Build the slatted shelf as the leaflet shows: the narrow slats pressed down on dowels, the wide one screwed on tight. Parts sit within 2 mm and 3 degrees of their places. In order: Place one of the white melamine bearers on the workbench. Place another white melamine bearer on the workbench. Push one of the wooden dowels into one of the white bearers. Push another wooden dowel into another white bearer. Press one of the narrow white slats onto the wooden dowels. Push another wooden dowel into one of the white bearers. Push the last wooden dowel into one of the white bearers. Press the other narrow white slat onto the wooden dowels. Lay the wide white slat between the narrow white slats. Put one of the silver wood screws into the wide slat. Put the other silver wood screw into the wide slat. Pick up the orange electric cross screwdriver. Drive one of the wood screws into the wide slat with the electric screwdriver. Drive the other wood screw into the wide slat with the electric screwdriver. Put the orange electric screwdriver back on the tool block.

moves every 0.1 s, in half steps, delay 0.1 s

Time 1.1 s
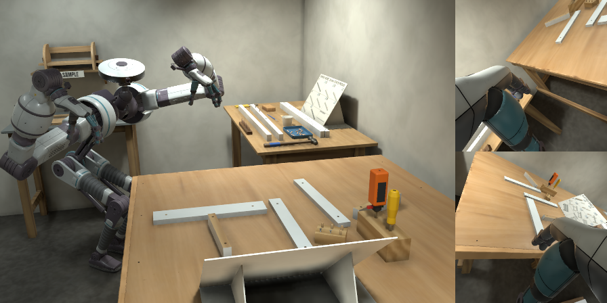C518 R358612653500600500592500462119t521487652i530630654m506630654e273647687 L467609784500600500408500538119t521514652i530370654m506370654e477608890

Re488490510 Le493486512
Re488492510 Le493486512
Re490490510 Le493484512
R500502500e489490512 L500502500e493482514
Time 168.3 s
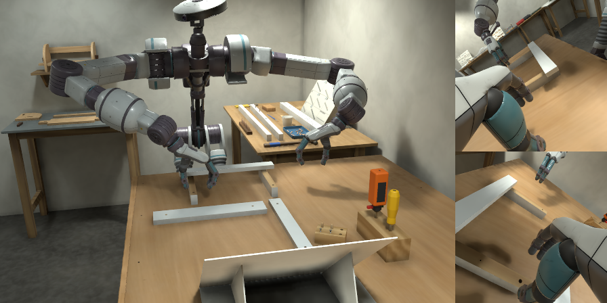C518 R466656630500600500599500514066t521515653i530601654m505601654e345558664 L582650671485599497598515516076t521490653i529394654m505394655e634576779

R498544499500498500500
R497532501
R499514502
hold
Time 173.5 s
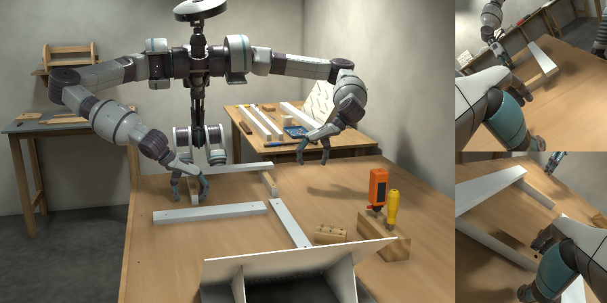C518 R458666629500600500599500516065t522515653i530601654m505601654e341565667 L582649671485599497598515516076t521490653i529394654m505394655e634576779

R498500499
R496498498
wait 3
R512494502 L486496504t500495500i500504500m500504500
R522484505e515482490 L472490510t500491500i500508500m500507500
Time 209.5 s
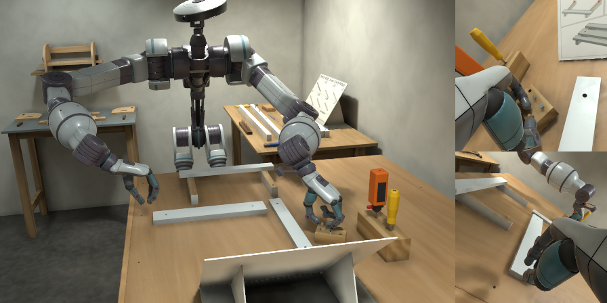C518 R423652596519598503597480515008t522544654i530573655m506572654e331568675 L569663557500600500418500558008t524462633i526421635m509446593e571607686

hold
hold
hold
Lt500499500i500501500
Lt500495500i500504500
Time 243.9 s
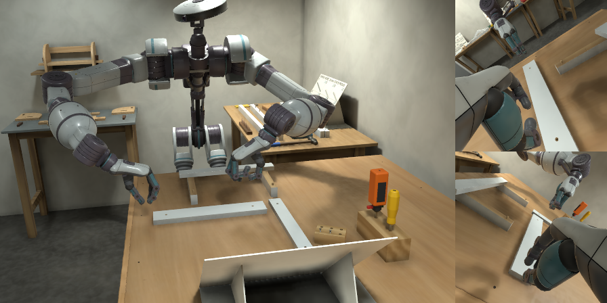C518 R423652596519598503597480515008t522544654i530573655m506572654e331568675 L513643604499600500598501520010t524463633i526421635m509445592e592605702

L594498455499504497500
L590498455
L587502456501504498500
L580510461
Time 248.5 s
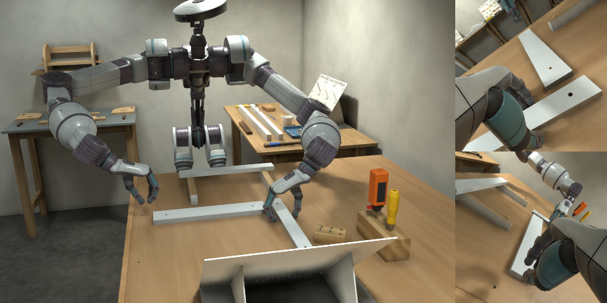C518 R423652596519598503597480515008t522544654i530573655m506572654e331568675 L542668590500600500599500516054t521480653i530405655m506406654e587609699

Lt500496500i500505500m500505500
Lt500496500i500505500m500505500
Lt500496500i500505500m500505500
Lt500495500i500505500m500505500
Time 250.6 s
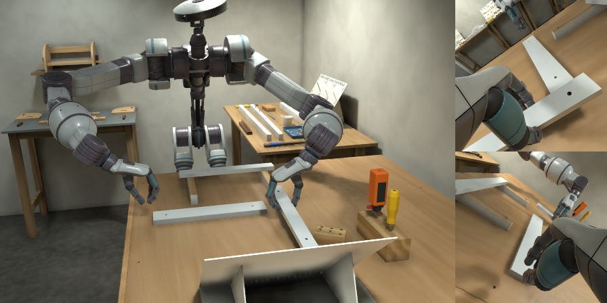C518 R423652596519598503597480515008t522544654i530573655m506572654e331568675 L543657590500600500599500516038t521473653i530415654m506414655e590604698

hold
L500498500
hold
R500490500t500497500i500502500m500503501 L498488504
R500470500t500493500i500506500m500506501 L498470508
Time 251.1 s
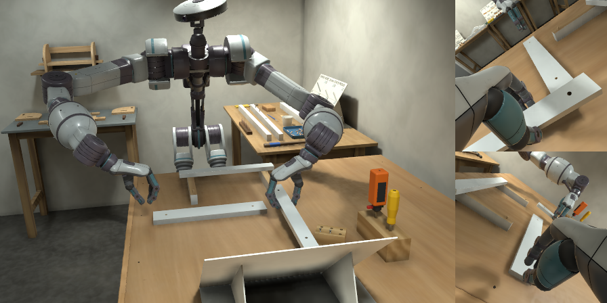C518 R423652596519598503597480515008t522544654i530573655m506572654e331568675 L543656590500600501599500516038t521473653i530415654m506414655e590603698

R499448502t500490499i500509499m500509500e493472505 L498450512498500499500
R498432504t500489500i500511500m500511500 L498434517
R500420504t500489500i500511500m500511500 L497422519
R501414507t500489500i500511500m500511500e486464509 L495416522501498503500e528472508
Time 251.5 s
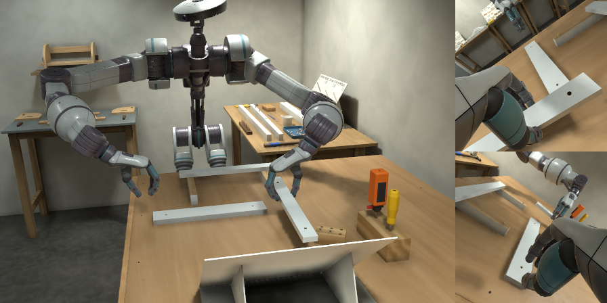C518 R423643596519598503597480515026t521535653i530581654m506581654e330564676 L543647592500600500599500516038t521473653i530415654m506414655e593600700

R503404506505504498500t500489500i500511500m500511500 L493406526503496506500
R508400506510508494500t500488500i500511500m500511500e491464509 L493400530508490511500
R518408509516510491500t500488500i500511500m500511500 L493402530511486517500t505458486m500516494
R526426511523514487500t500490500i500509500m500509500 L490410527514482521500
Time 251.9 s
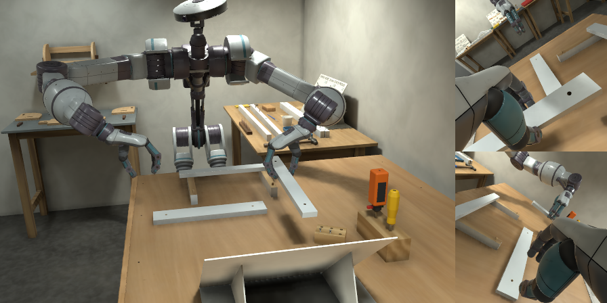C518 R424624598521598505597478512054t521521653i530595655m506596655e327557679 L541629597496600503598503520038t521473653i530415654m506414655e598595702

R527450517525518486500t500494500 L492428523517478523500
R529464518526520485500e488516510 L494434520518478525500
R527472521527518483500e487528511 L496438520518478525500e521498520
R526478523527518483500e486538513 L491440520516478525500
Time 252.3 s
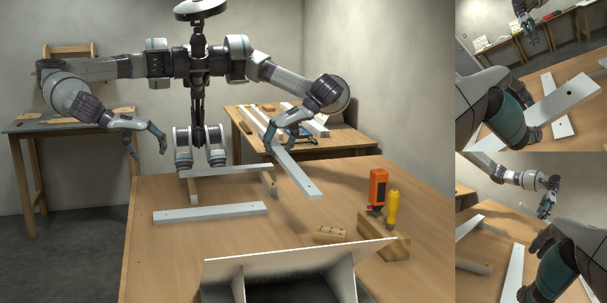C518 R430611601531593518595469496072t521512653i530604655m506604655e326556680 L539612603480597512593515535038t522473653i529415654m506414655e602593705

R525472520526520485500e484534517 L490432519515478524500
R525480525526520485500e484536517 L491444522517478523500
R528476524526520485500e484534521 L493442521516478525500
R530476525526518485500e484534521 L493442521516478525500
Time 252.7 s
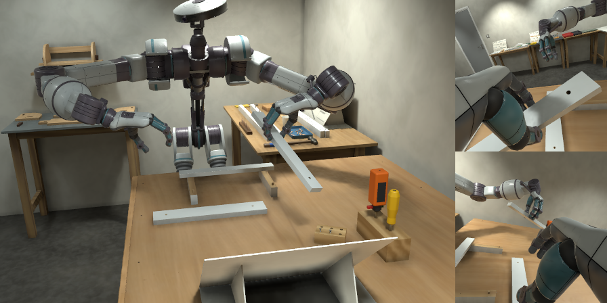C518 R436605606545585530589461477072t521512653i530604655m506604655e323563683 L536599607461590519582524551038t522473653i529415654m505415655e606593710

R530476525525518482500e485534519 L494444524516478525500
R528478524525520482500e484536521 L490450524516480525500
R529472522526520485500e485530524 L489444521516478525500
R528476524526520485500e486530522 L486448522516478525500
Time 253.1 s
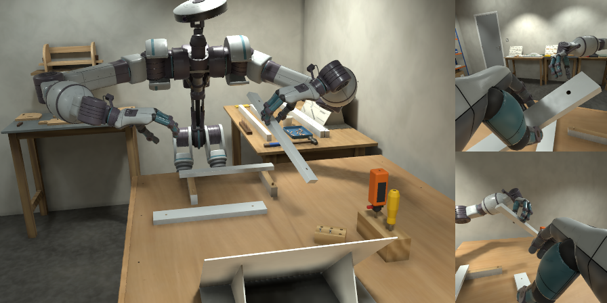C518 R444598612560571538579458455072t521512653i530604655m506604655e319571688 L534585613441578522566531568038t522474653i529415654m505415655e612593718

R528478524526520485500e486530522 L485456524517478523500
R526478523527520483500 L481464524516478525500
R528472524525518482500e487526525 L479462523515478524500
R528476524525518484500e488530523 L478474525516480525500
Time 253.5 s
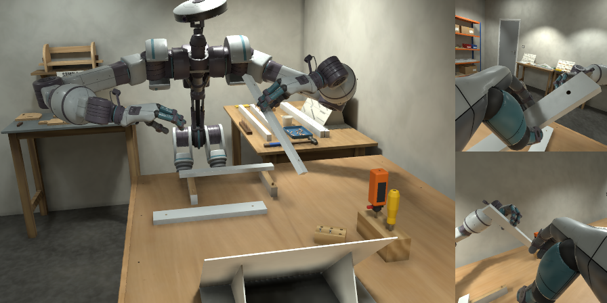C518 R449593616571558541568460439072t521512653i530604655m506604655e317574692 L530576617428566521551531580038t522474653i529415654m505415655e615594724

R528474524526520485500e488528523 L475476525516478525500
R527476526526520485500 L471484525516478525500
R528474524525520484500e491522522 L469476524515478524500
R528478524525518484500 L468480526517478523500
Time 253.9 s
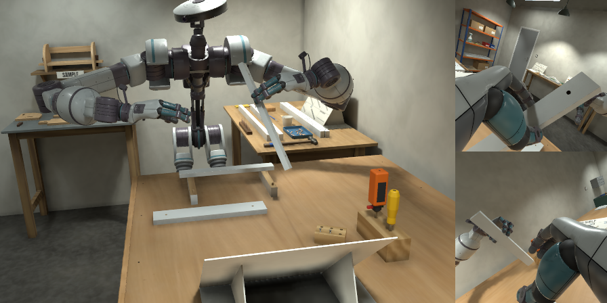C518 R456587621582542540554466423072t521512653i530604655m506604655e314579696 L524571621415550515533528590038t522474653i529415654m505415655e620595733

R531480523526518485500e496522516 L468480526517478523500t503458486
R536478521526520485500 L469484524516478525500
R544478523526520485500e500506500 L469480524516478525500
R550476524526520485500 L468484526517478523500
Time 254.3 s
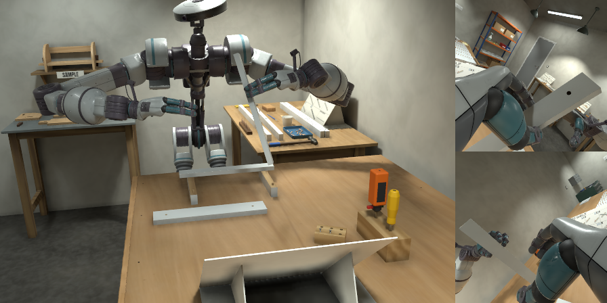C518 R463581625591526534540476411072t521512653i530604655m506604655e313582699 L517566626406534506514520597038t521474653i529415654m505415655e624593742

R556478523525518484500 L468480526516478522500e525450534
R559478520522518484500 L471478525514480521500
R557488517520516488500 L474482523515482519500
R550488513518514491500 L479486518511484517500
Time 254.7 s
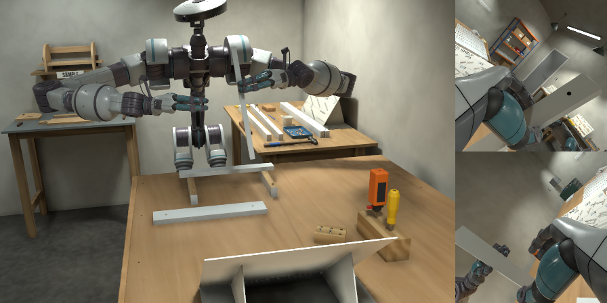C518 R474576630596509525526489404072t521512653i530604655m506604655e315577695 L510561631402518494496509599038t521473653i529415654m505415655e628584749

R541492508514510494500e522444462 L483488516510488515500e506482510
R536496508512508495500 L482490513508490511500
R527496505506506497500e519464474 L487492507507492508500
R514498503
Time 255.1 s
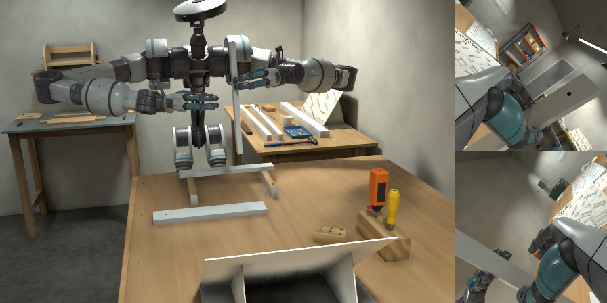C518 R483574631598501517517499402072t521512653i530604655m506604655e320568687 L506558634401508486486501599038t521473653i529415654m505415655e630579751

hold
R498502499502500501500
hold
hold
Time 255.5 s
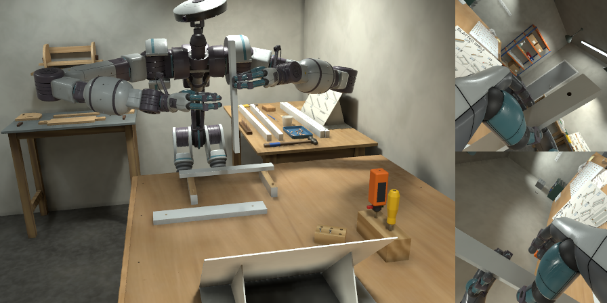C518 R485574632599500516516500401072t521512653i530604655m506604655e321565685 L505558634401506485484499599038t521473653i529415654m505415655e630581751

R517502502
R531502505501500498500 L500498500
R545504506
R548506507
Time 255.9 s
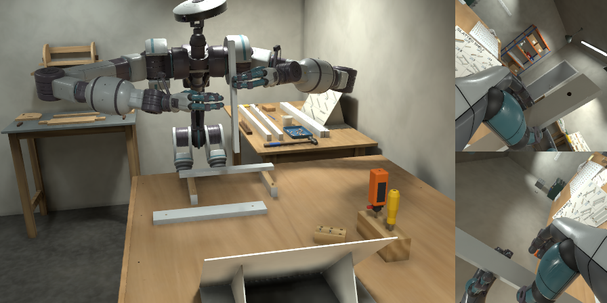C518 R488574632599500516516500401072t521512653i530604655m506604655e324565682 L505558634401507484484499599038t521473653i529415654m505415655e630581751

R546504506501500498500 L500500500
R540502505
R532502503
R523500503
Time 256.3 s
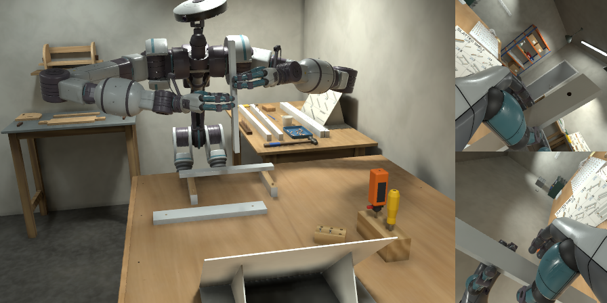C518 R497575633599498516516501401072t521512653i530604655m506604655e331565675 L505558634401507485484499599038t521473653i529415654m505415655e630581751

R512500502
hold
hold
hold
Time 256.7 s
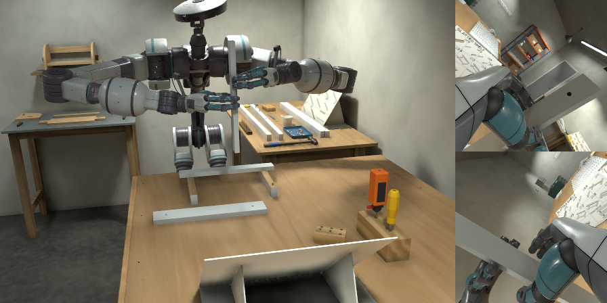C518 R501575633599498516516501401072t521512653i530604655m506604655e334564673 L505558634401507485484499599038t521473653i529415654m505415655e630581751

Rt500505500i500497500m500496500
Rt500508500i500493500m500493500
Rt500511500i500490500m500490500
Rt500511500i500489500m500489500
Rt500505500i500494500m500498500
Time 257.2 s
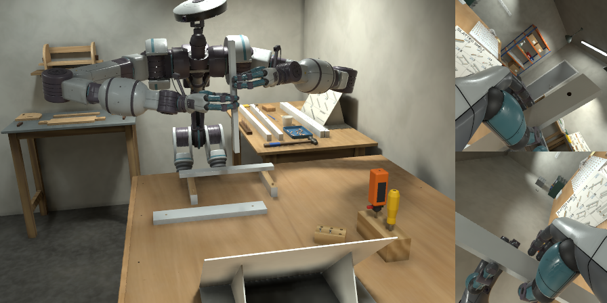C518 R501575633599498516516501401055t521520653i530596655m506596655e334564673 L505558634401507485484499599038t521473653i529415654m505415655e630581751

Rt501508499i500494499m500497499
Rt502522495i499486497m500493498
Rt503535489i499477494m500486496 Lm501516493
Rt503533490
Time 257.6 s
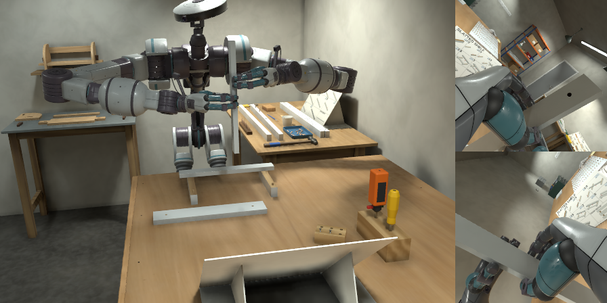C518 R501575634599499516516501401040t521528653i530588654m506590654e334564673 L505558634401507484484499599038t520473653i529415654m506414655e630581751

Rt503530492i500479495m500488498
Rt503526493i500481496m501489498
Rt503523494i500485497m501491498
Rt502518496i500489498m500494498
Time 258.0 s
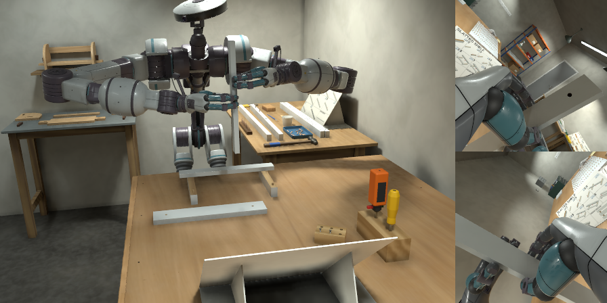C518 R501575633599498516516501401039t521528653i530587654m506589654e334564673 L505558634401506484484499599038t520473653i529415654m506414654e630581751

Rt501512498i500492499m500496499
Rt501508499i500495499m500497499
Rt501504499i500497499m500498499 Lt503478495i500513497m500509497
Rt501503499i500498499m500499499 Lt500499500i500501500m500501500
Rm500499500 Lt500501500i500499500m500499500
Rt501508499i500496500m500498500
Rt501514498i500492499m500496499 Lt500499500i500499500m500499500
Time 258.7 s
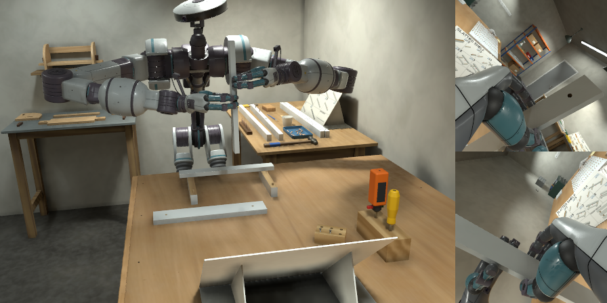C518 R501575633599498516516501401042t521526653i530588654m506589654e334564673 L505558634401506485484499599043t519476653i529413655m506412655e630581751

Rt502519496i500489498m500494498 Lt500500499i500499500m500499500
Rt502517496 Lt501504500i500495500m500495500
Rt502516497m500493499 Lt501506500i500491500m500491500
Rt502514498i500490498m500494499 Lt502508500i500489500m500490500
Rt502512498i500491498 Lt501508500i500489500m500490500
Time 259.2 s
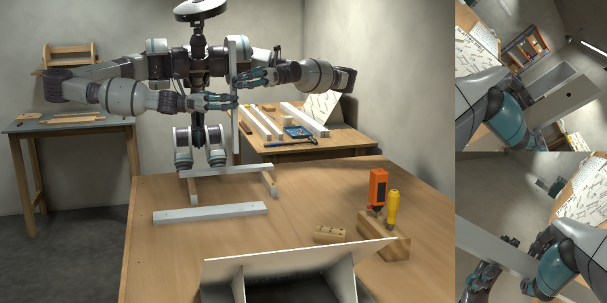C518 R501575633599499516516501401040t521528653i530588654m506589655e334564673 L505558634401507485484499599054t520480653i529406655m506405655e630581751

Rt502511499i500493499m500495499 Lt501505500i500493500
Rt501509499i500494499m500496499
Rt501508499i500495499m500497499
Rt501506499i500496499m500498499
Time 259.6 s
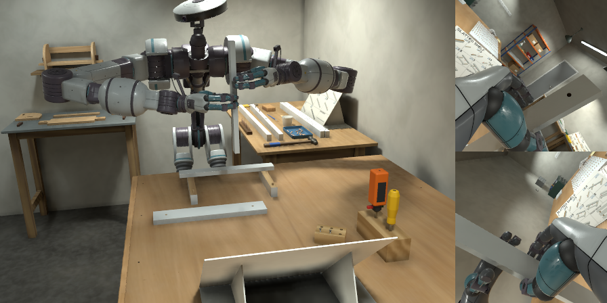C518 R501575633599499516516501401041t521527653i530587655m505588655e334564673 L505558634401507485484499599068t521486653i530398655m505398655e630581751

Rt501505499i500497499
Rt501504500i500498500
Rt501505499
Rt501509498i500496499
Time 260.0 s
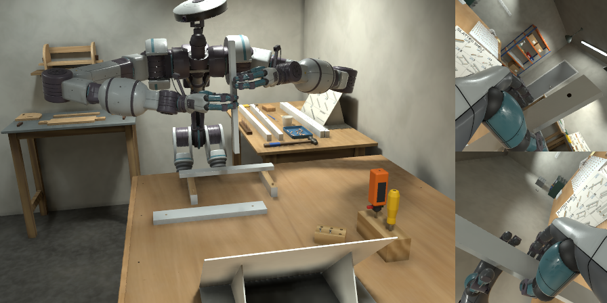C518 R501575633599499516516501401042t521526653i530588654m505589654e334564673 L505558634401507485484499599068t521486653i530398655m505398655e630581751

hold
Rt501507499 L511500501
Rt501510499i500494499m501496499 L531500505
Rt502513498i500491499m501495499 L554500508e516470547
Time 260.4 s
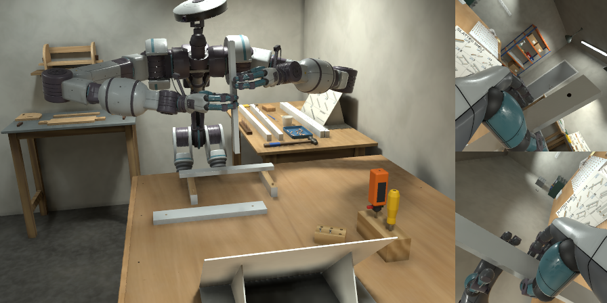C518 R501575633599498516516501401041t521527653i530588654m505589654e334564673 L507558634401507485484499599068t521486653i530398655m505397655e631579753

Rt502514498 L570498510e514486555
R502498501500498500500t502512498 L578498510
R500500496499494502500t502510498i499494498e500490500 L584500513
R498502492499490506500t501508499i499495499m500497499 L586502514
